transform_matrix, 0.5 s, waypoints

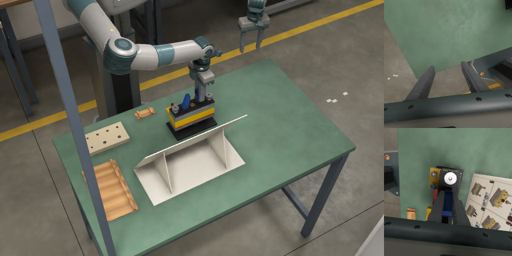R 556 13 164, 0 0 -100, 98 -21 0, 19. L 490 374 187, 0 0 -100, -41 -91 0, 68. Base. Camera 1497 -880 1506, -48 43 -77, 65 76 2
right matrix: 0.206 0.979 0.000 0.556 0.979 -0.206 0.002 0.013 0.002 0.000 -1.000 0.164; gripper: 0.019
left matrix: 0.914 -0.406 -0.001 0.490 -0.406 -0.914 -0.004 0.374 0.000 0.004 -1.000 0.187; gripper: 0.068
base: 0.000 0.000 0.000

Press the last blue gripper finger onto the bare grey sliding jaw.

right matrix: 0.206 0.978 0.000 0.555 0.978 -0.206 0.002 0.012 0.002 -0.001 -1.000 0.152; gripper: 0.000
left matrix: 0.914 -0.407 -0.001 0.490 -0.407 -0.914 -0.004 0.374 0.001 0.004 -1.000 0.187
